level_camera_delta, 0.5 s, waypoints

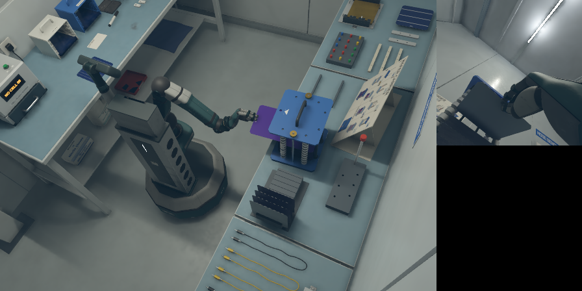R -51 1421 1000, 93 -6 -37, -6 -100 1, 0, tips 15 42 123, 24 52 125, 5 52 124. Base. Camera 1564, -14 85 52, 99 16 0

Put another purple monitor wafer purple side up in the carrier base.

R560513480503501513501t503518492i497490496m500490495 B500500500
